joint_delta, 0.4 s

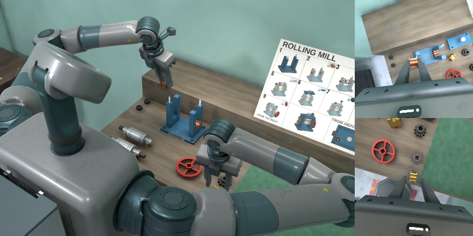R joints 77 45 -83 140 -108 95 84, 449 -176 79, 17 3 -98, 16 -99 0, 51. L joints 90 39 -77 105 -103 92 55, 680 183 208, 32 -5 -95, -15 -99 0, 27. Torso joints 703. Base. Camera -285 -490 1008, 65 42 -64, 55 -84 1

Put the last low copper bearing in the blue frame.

R500500500501500500500500 L474456479487444500611473 B500500500
